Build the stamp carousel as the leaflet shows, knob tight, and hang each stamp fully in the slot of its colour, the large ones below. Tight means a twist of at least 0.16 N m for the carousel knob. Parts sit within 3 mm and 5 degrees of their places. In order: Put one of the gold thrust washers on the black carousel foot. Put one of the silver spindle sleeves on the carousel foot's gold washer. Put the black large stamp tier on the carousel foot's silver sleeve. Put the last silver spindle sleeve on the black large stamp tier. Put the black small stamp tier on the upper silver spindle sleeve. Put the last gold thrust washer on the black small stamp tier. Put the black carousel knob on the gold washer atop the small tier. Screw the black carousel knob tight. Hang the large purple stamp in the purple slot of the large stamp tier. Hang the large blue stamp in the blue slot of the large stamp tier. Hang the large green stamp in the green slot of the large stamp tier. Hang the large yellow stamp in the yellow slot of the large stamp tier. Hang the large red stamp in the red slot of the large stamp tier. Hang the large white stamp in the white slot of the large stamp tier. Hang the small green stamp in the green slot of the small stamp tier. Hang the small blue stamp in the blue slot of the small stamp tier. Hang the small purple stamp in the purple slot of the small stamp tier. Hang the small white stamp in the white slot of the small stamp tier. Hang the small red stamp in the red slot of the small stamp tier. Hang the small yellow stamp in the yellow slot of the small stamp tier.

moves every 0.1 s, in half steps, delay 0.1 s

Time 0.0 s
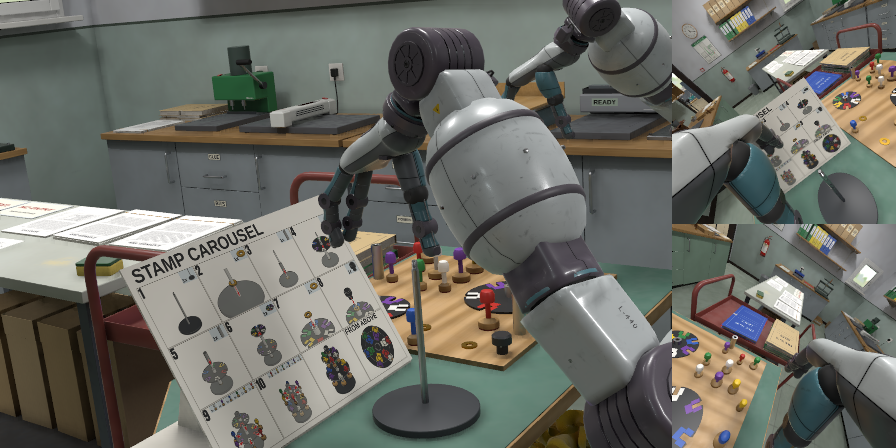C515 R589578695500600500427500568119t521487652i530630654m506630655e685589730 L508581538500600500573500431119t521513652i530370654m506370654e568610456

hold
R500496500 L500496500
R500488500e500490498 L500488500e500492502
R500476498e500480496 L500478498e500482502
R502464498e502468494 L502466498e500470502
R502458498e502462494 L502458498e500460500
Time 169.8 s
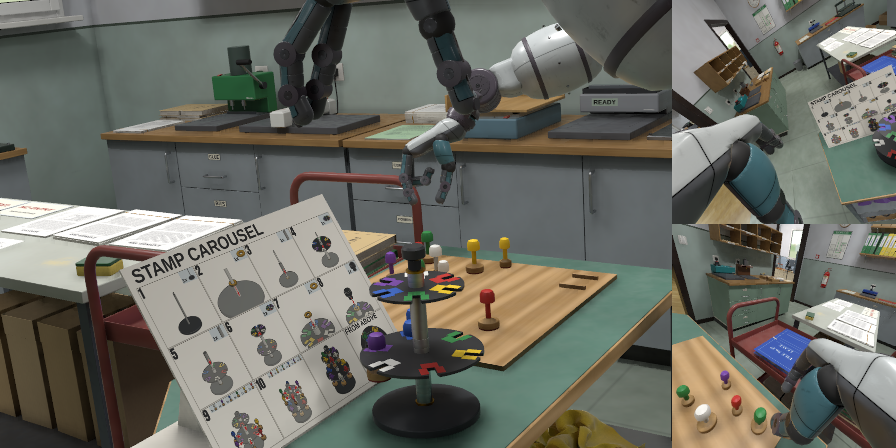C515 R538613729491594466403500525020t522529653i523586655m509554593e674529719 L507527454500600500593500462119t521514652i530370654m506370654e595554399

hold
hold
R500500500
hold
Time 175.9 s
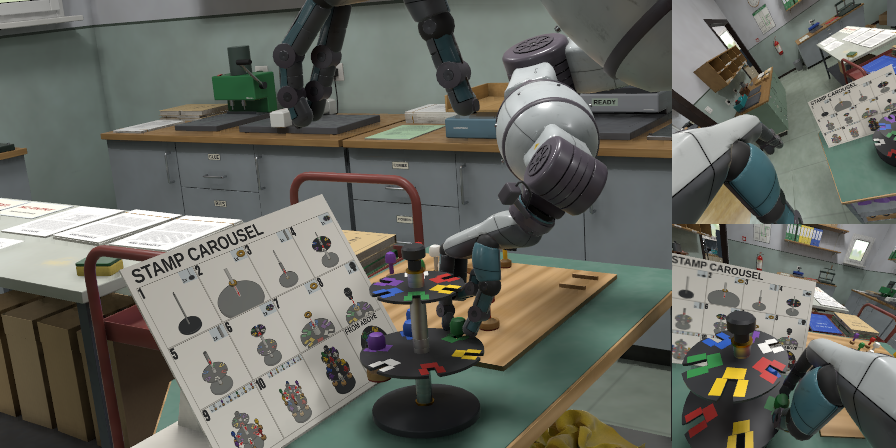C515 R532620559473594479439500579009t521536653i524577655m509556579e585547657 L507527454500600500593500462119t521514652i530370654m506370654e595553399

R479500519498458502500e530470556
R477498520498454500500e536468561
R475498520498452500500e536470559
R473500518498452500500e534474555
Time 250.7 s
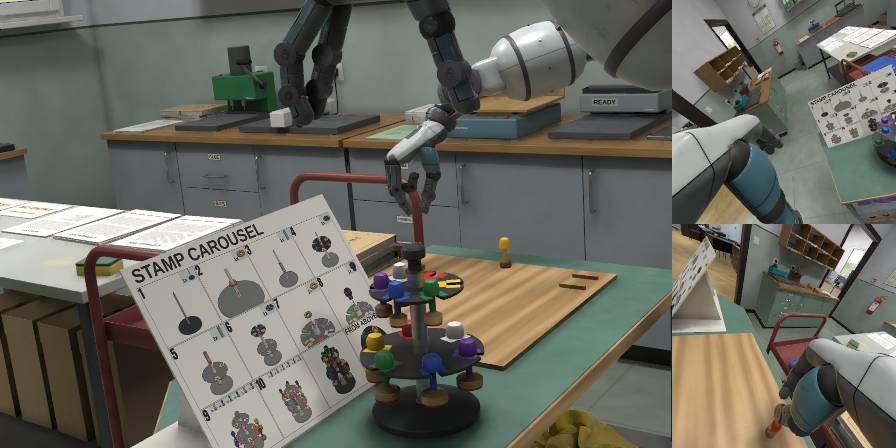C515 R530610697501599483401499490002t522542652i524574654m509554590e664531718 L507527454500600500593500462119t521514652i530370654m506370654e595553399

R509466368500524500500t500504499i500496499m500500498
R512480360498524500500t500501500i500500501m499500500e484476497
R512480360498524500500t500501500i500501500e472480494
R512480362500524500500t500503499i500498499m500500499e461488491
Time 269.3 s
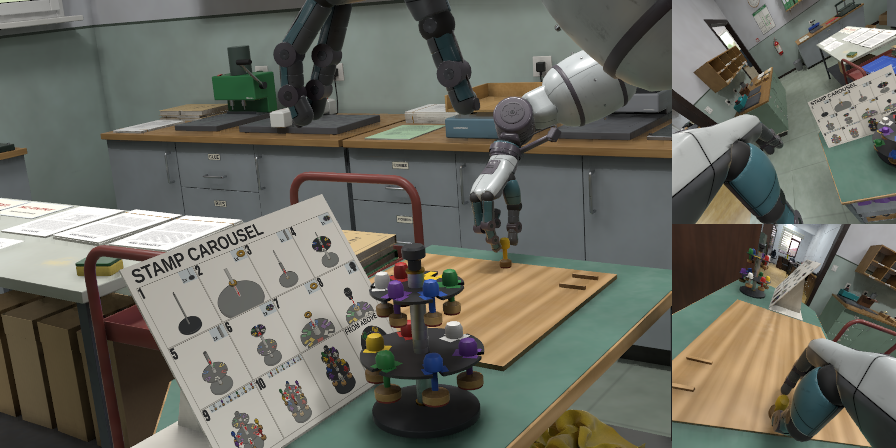C515 R572632698511598486421500438013t521534653i523581655m509554593e688539720 L507527454500600500593500462119t521514652i530370654m506370654e594554399

Rt499504500
R500496500t500501499i501495499
R500470500t501506498i501493498m500500497
R500440500m500499496
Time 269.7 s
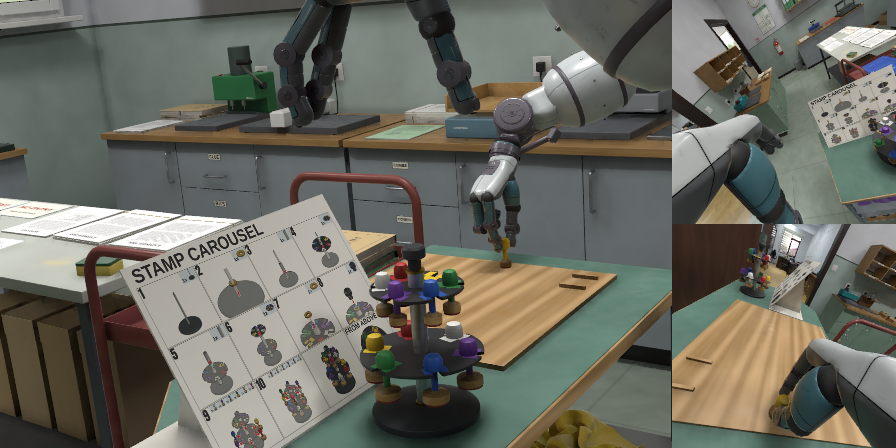C515 R572632698511598486421500438007t521538654i524576656m509554593e688539720 L507527454500600500593500462119t521514652i530370654m506370654e594554399

R498410494t501507498
R495398480500502500500i501494498m500500496e520470501
R488402449500514500500t501507498m500500496e520466501
R480422418500528498500m500500496e516470501
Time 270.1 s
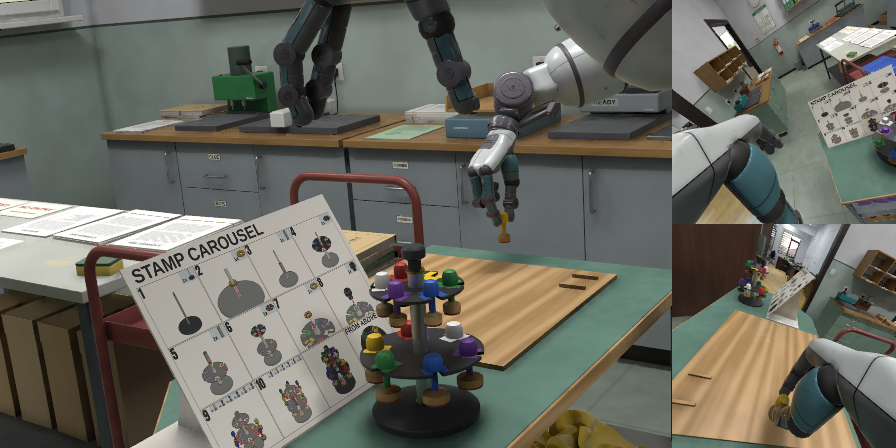C515 R571617696510599486421499439005t522539653i524576655m509554588e692534720 L507527454500600500593500462119t521514652i530370654m506370654e594554399

R474450392500538498500m500500496e506482500
R468466379500540500500e494486502
R469480375498540502500m500500496e478488500
R470484380498538502500
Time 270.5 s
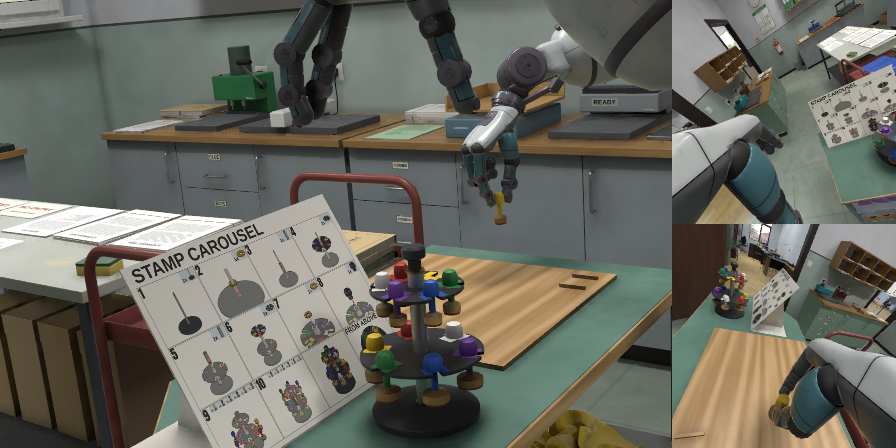C515 R566604676508599485409501459005t522539653i524576655m509554583e693529720 L507527454500600500593500462119t521514652i530370654m506370654e594553399

R470480382500538502500m500501497
R472484382500538500500
R470484380500538502500
R467484373500540502500m500501499
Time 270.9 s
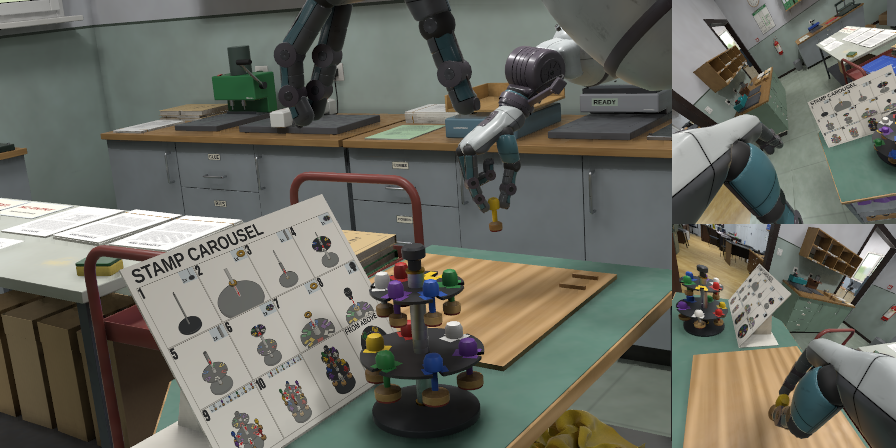C515 R560601652503598483401501485006t522539653i524576655m509555580e683528720 L507527454500600500593499462119t521514652i530370654m506370654e594553399

R467482367500542502500
R466480363500544500500
R465482365500544500500e337510454
R465482367502542500500e326504438
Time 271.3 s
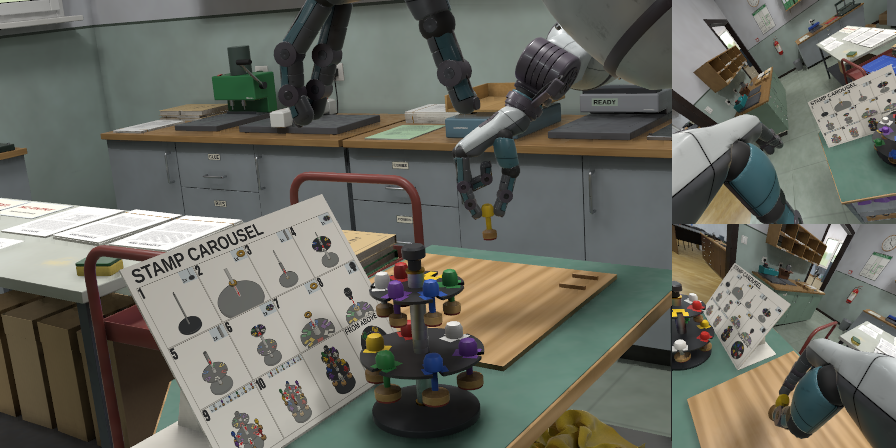C515 R553597626498598482401500514006t522539653i524576655m509556579e659531717 L507527454500600499593499462119t521514652i530370654m506370654e594553399

R467482369502540500500e323504419
R469484371502540500500e326506404
R469488373502540500500e331506388
R463494375502538498500e341508372
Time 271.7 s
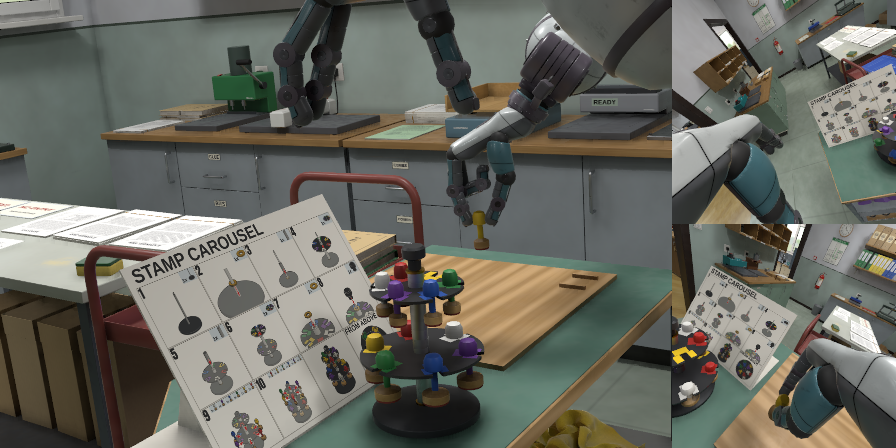C515 R546593600492598483409500542006t522539653i524576655m509556579e625532702 L507527454500600499593499462119t521514652i530370654m506370654e594553399

R454504378502536498500e357514366
R451512392502522498500e390516382
R454516411e423514404
R459520431e447514428
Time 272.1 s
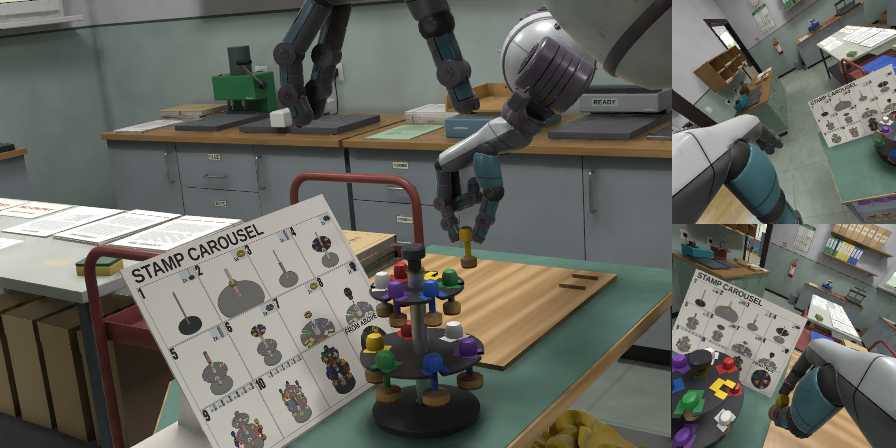C515 R537593576489598486421500561006t522539653i524576655m509556579e597534677 L507527454500600499593499462119t521514652i530370654m506370654e595553399

R464518447e462512445
R478514470e478508468
hold
hold
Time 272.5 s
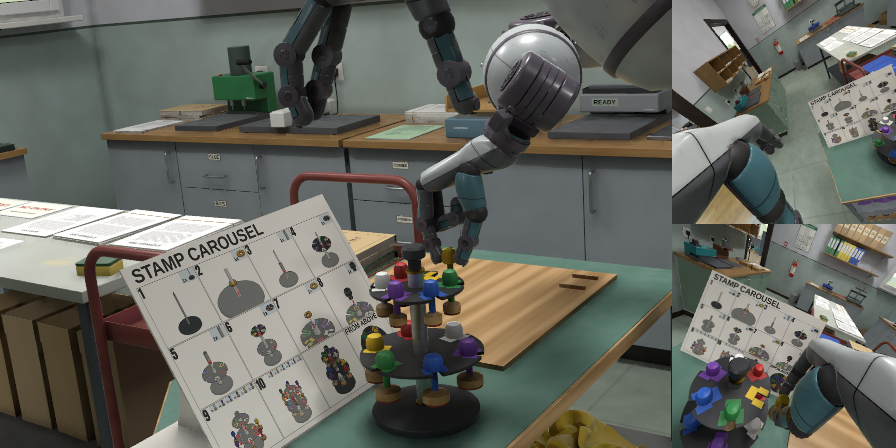C515 R530596564490599487421500561006t522539653i524576655m509556579e588537665 L507527454500600499593499462119t521514652i530370654m506370654e594553399

hold
hold
hold
R491500487500502500500
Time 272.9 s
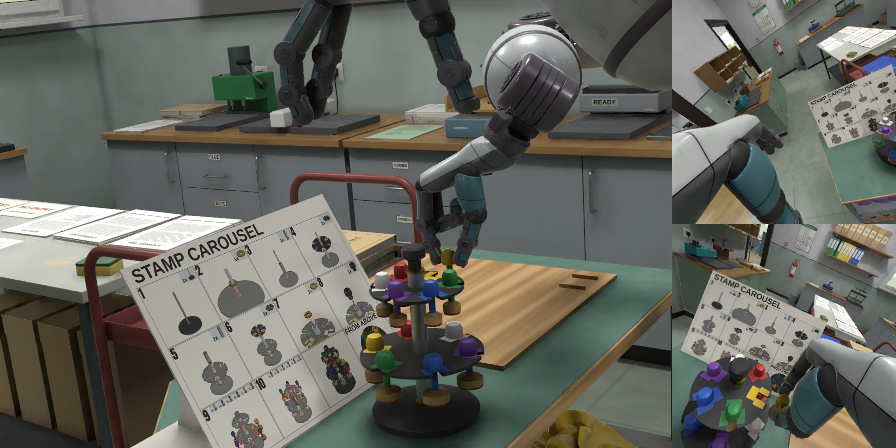C515 R530596564489599487421500561006t522539653i524576655m509556579e588536665 L507527454500600500593500462119t521514652i530370654m506370654e594554399

R482500475500504500500
R478500468500504500500
R480500471
R482502477
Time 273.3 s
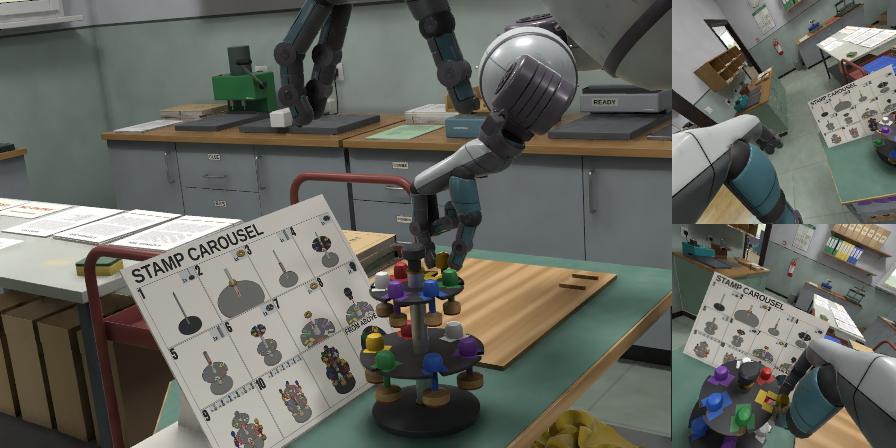C515 R527596560489599487422500563006t522539653i524576655m509556579e586537661 L507527454500600500593500462119t521514652i530370654m506370654e594554399

R485504483e489498481
R493504491
Rt502506499
hold
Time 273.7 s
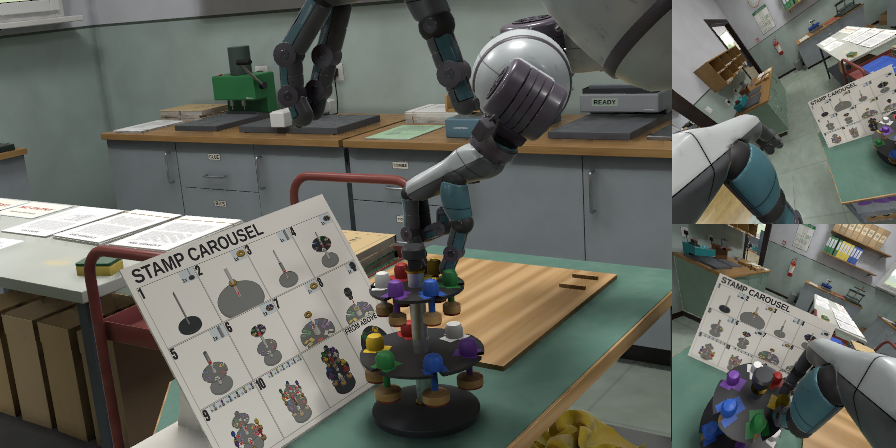C515 R524597557489599487423500563006t522539653i524576655m509556579e583537656 L507527454500600500593500462119t521514652i530370654m506370654e594554399

R500500500
hold
hold
R498500500
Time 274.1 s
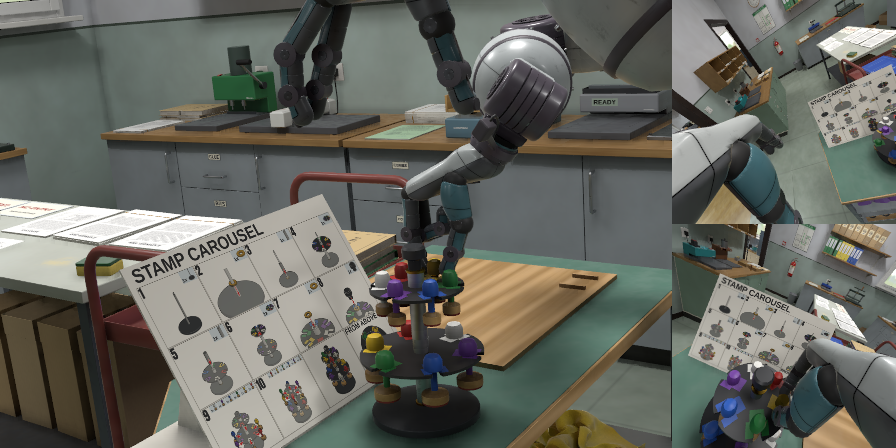C515 R525597557489599487422500563006t523539653i524576655m509556579e584537657 L507527454500600500593500462119t521514652i530370654m506370654e594554399

hold
hold
hold
R498500498t500503499i500497499
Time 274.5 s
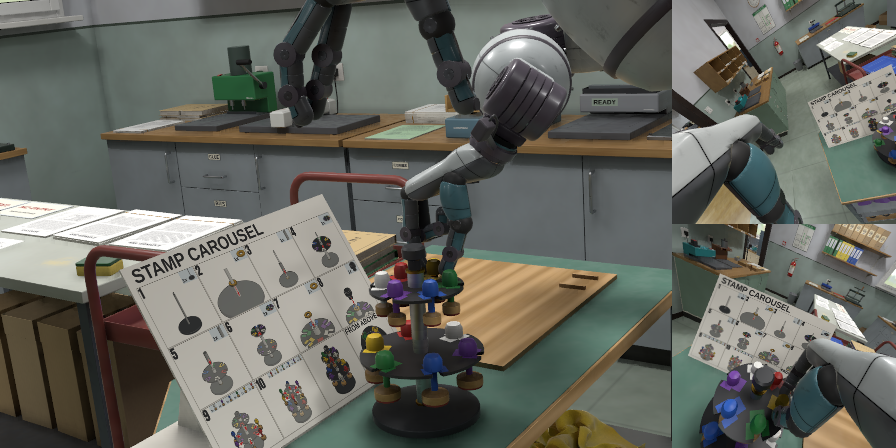C515 R524597557489599487422500563006t523539653i524576655m509556579e583537657 L507527454500600500593500462119t521514652i530370654m506370654e594554399

Rt499500500i500499500
R498500498t500499500i500501500
R498502498
Rt501499500i500501500
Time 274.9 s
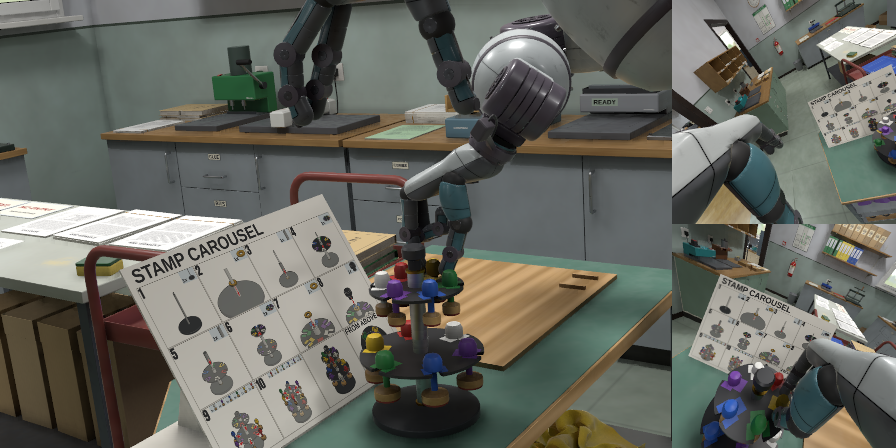C515 R524597556489599487422500563008t522537653i524577655m509556579e583537656 L507527454500600500593500462119t521514652i530370654m506370654e594554399

Rt501499500i500501500
Rt500495500i499506500m500500501
R502496502t500490500i499511499m500501504
R513484515t499490500i498511499m500499508
